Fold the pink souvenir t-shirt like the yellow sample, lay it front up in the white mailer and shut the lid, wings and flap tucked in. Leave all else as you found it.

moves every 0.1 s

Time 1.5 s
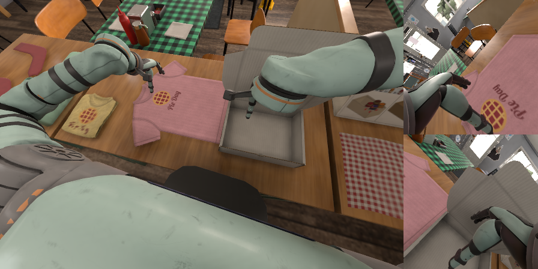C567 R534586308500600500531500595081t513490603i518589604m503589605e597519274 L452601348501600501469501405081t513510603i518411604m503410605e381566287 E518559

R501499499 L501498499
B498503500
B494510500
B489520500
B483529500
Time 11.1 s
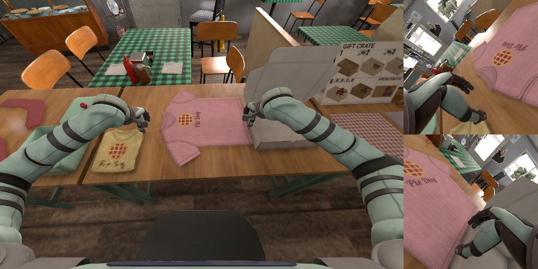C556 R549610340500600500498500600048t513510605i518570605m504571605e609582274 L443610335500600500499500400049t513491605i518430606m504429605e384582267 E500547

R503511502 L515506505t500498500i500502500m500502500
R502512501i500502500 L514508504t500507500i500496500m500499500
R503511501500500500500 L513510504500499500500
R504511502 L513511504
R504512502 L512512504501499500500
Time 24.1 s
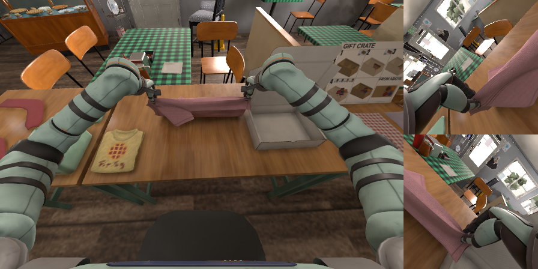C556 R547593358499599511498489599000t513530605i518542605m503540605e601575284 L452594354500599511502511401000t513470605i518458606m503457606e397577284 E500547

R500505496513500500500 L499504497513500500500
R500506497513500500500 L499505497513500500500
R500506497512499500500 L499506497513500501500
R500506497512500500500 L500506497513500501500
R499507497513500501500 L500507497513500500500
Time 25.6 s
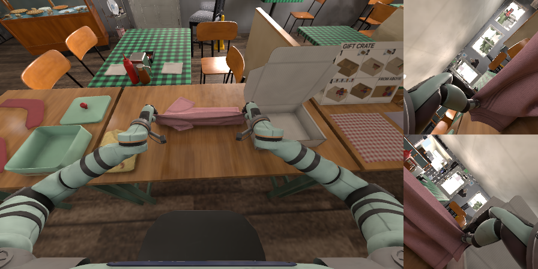C555 R547607349498578563498437578000t513530605i518542606m503540605e608597260 L451607345499577563502563423000t513470605i518457606m503457606e390598259 E500547

R500510487 L500509486e497505488
R500509488501500500500 L500509488e499505490
R500508488 L500510488e499505491
R500509487 L500510488e499505491
R499509487 L500509488e499504491
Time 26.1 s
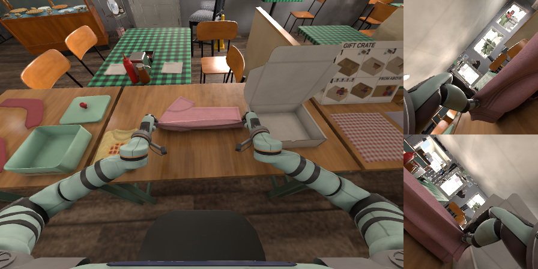C556 R547613342498577564498436577000t513530605i518542606m503540605e609600254 L451613339499576565501565424000t513470605i518457606m503457606e389600253 E500547

R499510487 L500508488e499503490
R500510488 L499509488e499503490
R500509488 L499510488e499503490
R500509487 L499510487e499503490
R500508488 L500507488
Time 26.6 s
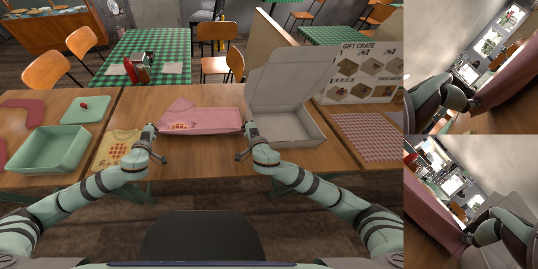C555 R547619335498577564498436577000t513530605i518542606m503540605e610603248 L451619332499576565501565424000t513470605i518457606m503457606e388602247 E500547

R500504492 L500504493
R500500497
L500499499
hold
hold
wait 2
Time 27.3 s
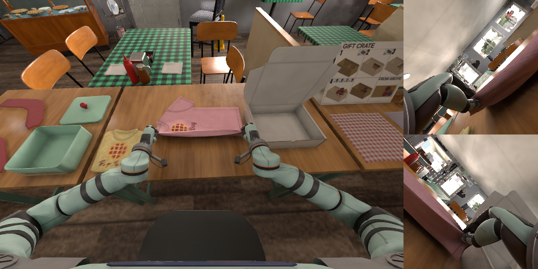C555 R547620334498577564498436577000t513530605i518542606m503540605e610603246 L451620331499576565501565424000t513470605i518457606m503457606e388603246 E500547

hold
R501503496 L501503496
R501506492 L501507492
R501507490501500500500 L501508490
R501507490 L502508490
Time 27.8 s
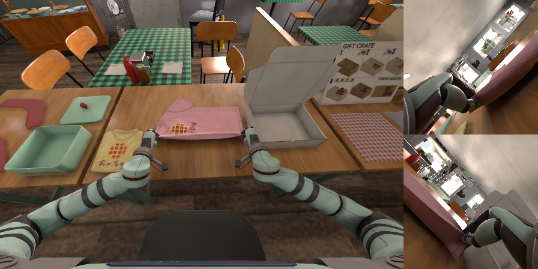C555 R547623331498576565498435576000t513530605i518542606m503540605e610604243 L451623328499576565501565424000t513470605i518457606m503457606e388604243 E500547

R502507491 L501507490
R501507491 L500506490
R500506490 L500506490
R500505490499501500500 L500505489499500500500e498500495
R500504490498501500500 L500504489e498499496
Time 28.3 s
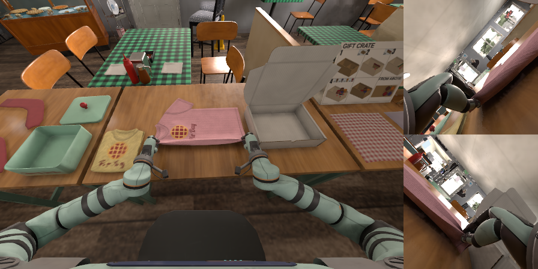C556 R547627326498577564499436577000t513530605i518542606m503540605e610606239 L451627323499577564502564423000t513470605i518457606m503457606e388605239 E500547

R499504490498500500500 L500504489498500500500
R500503490 L500503489
R500502489499500500500 L500502489499500501500
R500502489498500500500e503498496 L500501490499500500500
R501501490 L500501490498500500500
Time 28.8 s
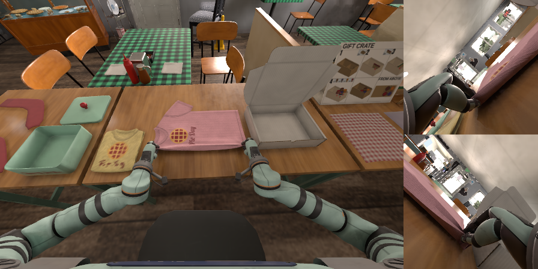C555 R547629321498579561498439579000t513530605i518542606m503540605e611606235 L451629318499579562501562421000t513470605i518457606m503457606e387605235 E500547

R500501490498500500500 L500501490498500500500
R500501489 L501501490498500500500
R500501489498500499500 L501501489
R500500490 L500500489499500500500
R500500490499500500500 L500500490498500500500
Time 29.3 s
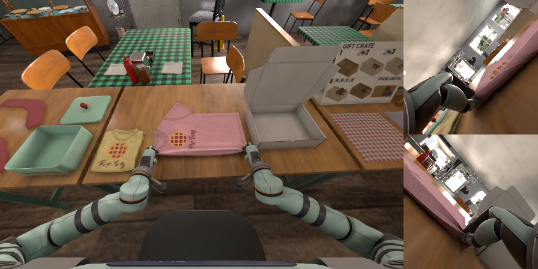C555 R547630316499581559498441581000t513530605i518542606m503540605e611606232 L451630312499581559501559419000t513470605i518457606m503457606e387605232 E500547

R500500491498500500500 L500500491
R500499494 L500499494
Le499499502
hold
hold
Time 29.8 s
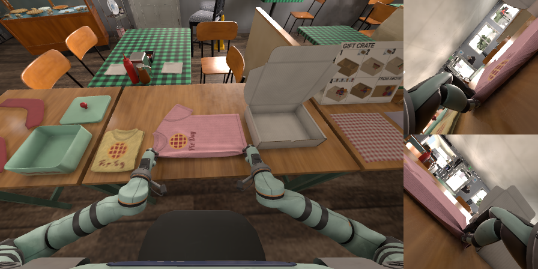C556 R547631314499582557498443582000t513530605i518542606m503540605e611606230 L451631310499581558501558419000t513470605i518457606m503457606e386605230 E500547

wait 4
Rt503531485i497480490m502492495 Lt503469485i497520490m501509495
Rt501515493i499496497m501503498 Lt501484493i499506496m500499498
R499498499t500494499i500513501m501516500 L499499499t500506499i500488500m500490499
Rt500485500i500519500m500521501 L499499498499500499500t499515500i499482500m500485500
R499498498501500501500t500483500i499519499m501518500 Lt499518500i499482499m501481500
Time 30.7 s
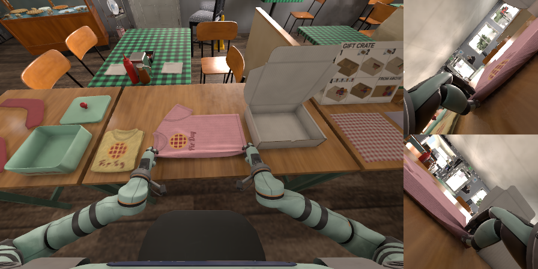C555 R547630314499582558498442582014t513526604i518553606m503554605e611606230 L451631310499582558502558418013t513473604i518448606m503449605e386604230 E500547

R499498497t500488500i499511499 L500499498t500512500m500488500
R500498495499500500500t500496500m501503500 L500498495t500504500i500496500m500495500
R500497493i501500500 L500497492499500500500
R500495490499500500500i500499500e504496498 L499496490498500500500t500502500
R500493488499500500500i500499500e504496497 L499495488t500501500
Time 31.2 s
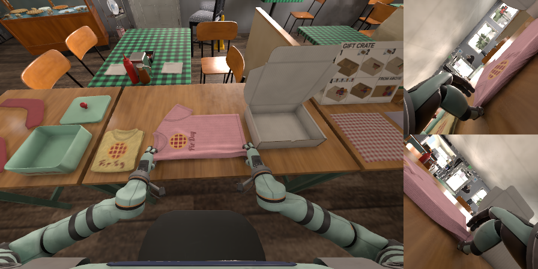C555 R547629311498582557498443582035t513516605i518563605m504563605e612605229 L451630307500583556502556417035t513484605i517437606m503437605e385604228 E500547

R500493489498500500500 L500493490499500500500t501500500
R500493492497500500500 L501491492498500500500t500499500
R500490496495500500500 L500489496495500500500t500499500
R500487499492500500500 L501488499492500500500e505505501
R498483501491499500500e492507506 L501487500492500500500e529525473
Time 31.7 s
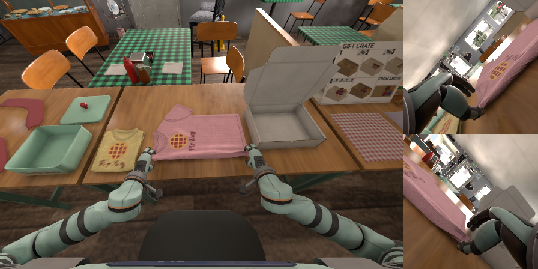C555 R547625307498587549498451587034t513516605i518563605m504563605e613605229 L451626304500587550502550413034t513484604i518437606m503437605e386604227 E500547

R498481501491499500500e460534476 L499491500e531526466
R501487499495500499500e456535468 Le514510484
R502495498499501499500e479514485
hold
hold
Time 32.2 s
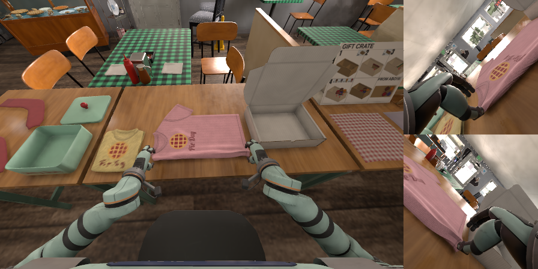C555 R547621308499591542498458591034t513516605i518563605m504563605e600615222 L451624304500589547502547412034t513484604i518437606m503437605e394611219 E500547

hold
hold
R498493507497500500500t500495500i500506500m500505500 L499492507496499500500t500505500i500495500m500495500e529519493
R496488517493500500500t500492500i500508500m500508500 L499487516492499500500t500508500i500492500m500492500e545528502
R497489522492500500500 L499486520490500500500e533520522
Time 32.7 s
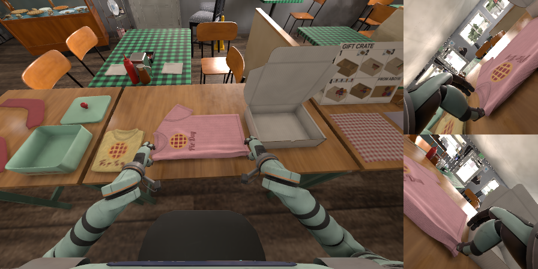C555 R546619312499593537498463593043t513512605i518567605m504567606e597617228 L451622308499591541502541409042t513488605i518433606m503433605e404617219 E500547

R497490522492500500500t500496500 L500487522490501500500
R496492521491500499500 L500488522490500500500
R496493520492500499500 L499489521491500500500
R497494520492500500500 L500491521491500500500
R498495521492500500500 L500494522491500500500
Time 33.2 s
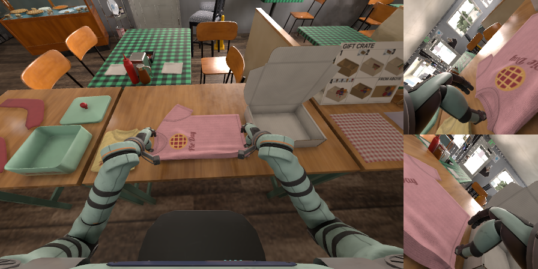C555 R544616323499598521498479598050t513508605i518570605m504571605e588618246 L451617319500597523502523403050t513492604i518430606m503430605e415622238 E500547

R499497523494500499500 L501496525492500500500
R499500526495500499500 L501498527494500500500
R499502529495501500500 L500501529495500500500
R499503529495501500500 L500502530495500500500e502490530
R499504528495500500500 L499503530495499500500
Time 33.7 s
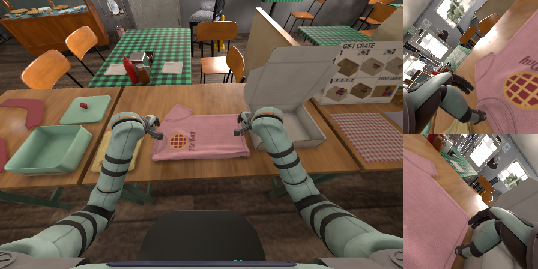C556 R543617338500600509498491600050t513508605i518570605m504571605e582614260 L451617334500600509501509400050t513492604i518430606m503430605e421618255 E500547

R499504526495500500500 L499503528495499500500
R499504523495500500500 L501503524496500500500
R499505519496500500500 L501504520496500500500
R499507515498500500500 L500505515
R500508512 L499507511
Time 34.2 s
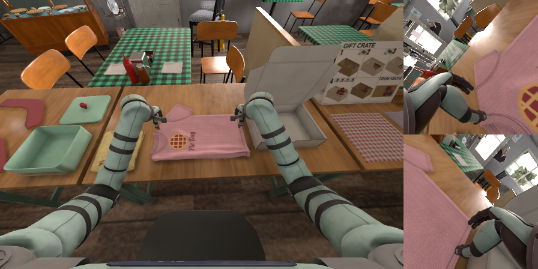C556 R543621350500600500498500600050t513508605i518570605m504571605e579609270 L451621347500600500502500400050t513492604i518430606m503430605e423613266 E500547

R501509510 L499508508
R501510508 L499510507
R501511505 L500511505
R501510502 L500510503
R501506500 L500506500
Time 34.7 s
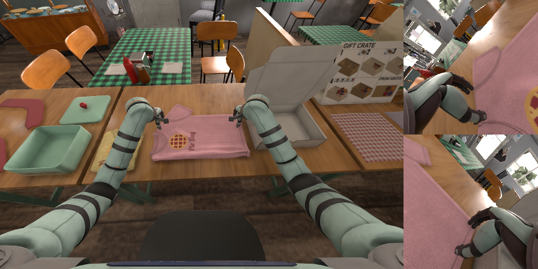C556 R543627354500600500498500600050t513508605i518570605m504571605e579608270 L451627351500600501502501400050t513492604i518430606m503430605e422612266 E500547

R500501499 L500501499
hold
hold
R502501500 L500500499
R503504500 L500503500
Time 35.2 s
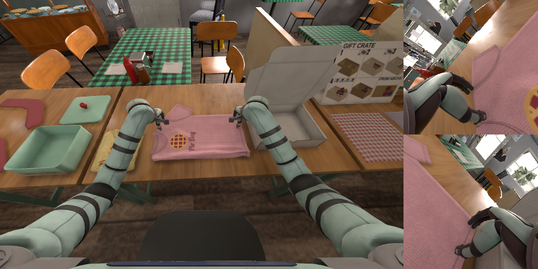C556 R544629354500600500498500600050t513508605i518570605m504571605e580608270 L451628351500600501502501400050t513492604i518430606m503430605e422613266 E500547

R504504499 L501504500
R504504499 L501504500
R504504500 L501504500
R503504500 L500504500
L500502500
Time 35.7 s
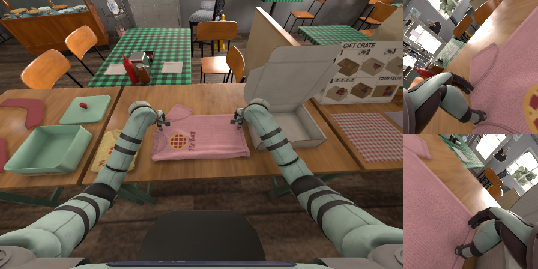C556 R546632355500600500498500600050t513508605i518570605m504571605e581609269 L451631352500600501502501400050t513492604i518430606m503430605e422613266 E500547

hold
hold
R500499499
R500500499 L500500499
R500501499 L500501499
R500501499 L500501499
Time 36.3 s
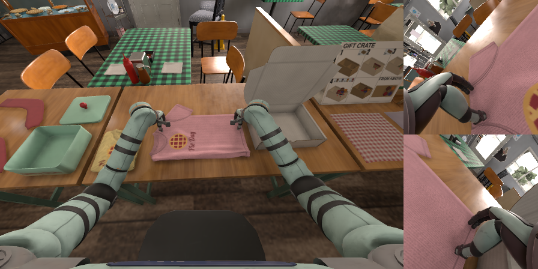C556 R546632355500600500498500600050t513508605i518570605m504571605e581609269 L451632352500600501502501400050t513492604i518430606m503430605e422613265 E500547

R500501499 L500501499
R500501499 L500502499
R500501499 L500502499
R500502499 L500501499
R500502499 L500501499
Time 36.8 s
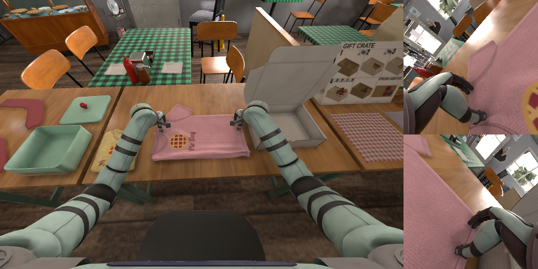C556 R546634355500600501498499600050t513508605i518570605m504571605e581609269 L451633352500600501502501400050t513492604i518429606m503429605e422613265 E500547

L500502499
hold
R500502499
hold
L500502499t500501500
Rm500499500
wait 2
Rt500505500i500495500m500495500 Lt500495500i500505500m500505500
hold
Ri500495500m500495500 L500501499t500495500m500505500
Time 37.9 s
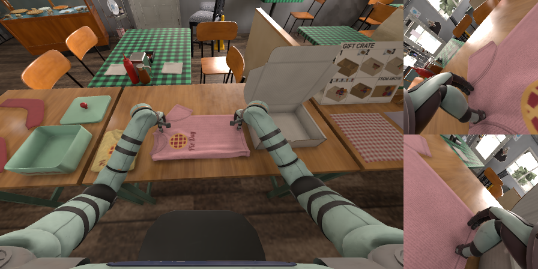C555 R546634355500600501498499600045t512510605i517567605m504567605e581609269 L451633352500600501502501400045t512490604i517432605m503433605e421613266 E500547

Rt500505500i500495500m500495500 Lt500495500i500505500m500505500
Ri500495500m500495500 Li500505500m500505500
Ri500495500m500495500 Lt500496500i500505500m500505500
R501501499t500505500i500495500m500496500 L500502500t500496500i500505500m500505500
Ri500495500m500496500 Lt500496500i500506500m500505500
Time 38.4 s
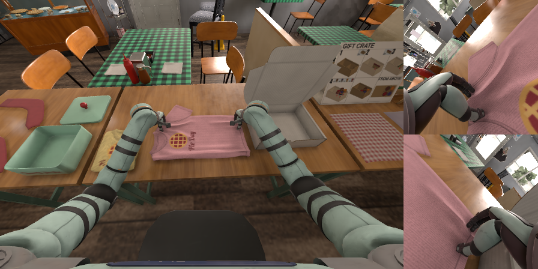C555 R546633355500600501498499600035t512513605i517561605m504561605e581609269 L452633353500600501502501400036t512487604i517438606m503440605e422613266 E500547

Rt500505500i500495500m500496500 L500502499499500500500t501495500i500506500m500505500
R500502500t500505500i500495500m500496500 Li500506500m500505500
Rt500505500i500495500m500496500 L499501499t500495500i500506500m500505500
Rt500506500i500495500m500496500 Lt500495500i500506500m500505500
Rt500506500i500495500m500496501 L500502499t500495500i500506500m500505500
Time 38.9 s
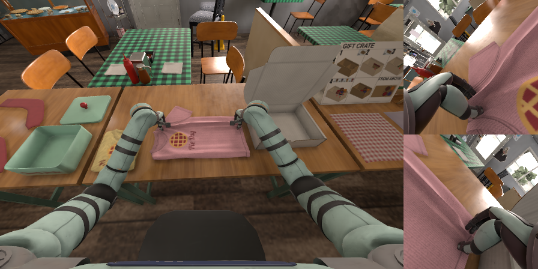C555 R546633355500600501498499600025t512517605i517554605m504555605e581609269 L451633352500600501502501400023t513481605i517446606m503447605e422613266 E500547

Rt501507500i500494500m500496501 Lt500495500i500506500m500505500
R501501499t501507500i500494500m500495500 Lt500494500i500507500m500505500
Rt500508500i500494500m500494500 L500502500t500494500i500507500m500505500
Rt500507500i500494500m500494500 Lt500494500i500507500m500505500
R500502500t500508499i500493499m500494499 Lt500494500i500508499m500506500
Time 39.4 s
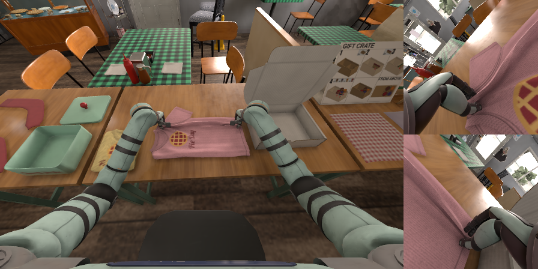C555 R546633355500600501498499600011t513524605i518547606m504547606e581609269 L452633353500600501502501400008t513475605i517454606m503454606e422613266 E500547

Rt500509499i500493499m500494499 Lt500493500i500508498m500506500
R500502499t500509499i500493498m500494499 Lt500493500i500507498m500506500
Rm500495500 Lt500496499i500502499m500502499
Rt500502499i500495498m500495499 Lt501483494i499510496m501506497
Rt500507498i500497499m500498499 Lt503471488i498518491m501510495
R500502500t502519494i499490496m500495497 Lt504464483i497521488m501512493
